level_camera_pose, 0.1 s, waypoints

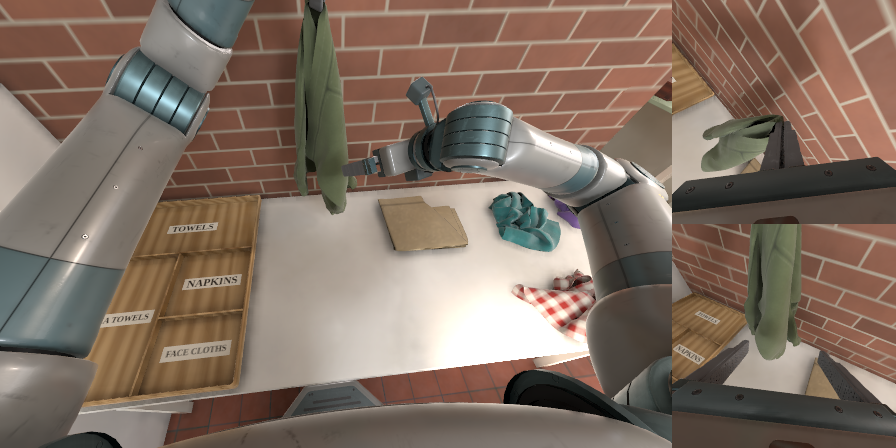R 85 334 450, -34 64 69, 90 0 44, 128. L -34 85 608, -9 66 75, 38 -67 64, 3. Base. Head -7 51. Camera 1570, 0 78 63, 100 0 0
R521583363466564569590500544128 L491521402491566575538433564003 B500500500 E500500

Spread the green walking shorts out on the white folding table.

R521583362466565568590501543128 L491521401493571570582464544003 B501500500
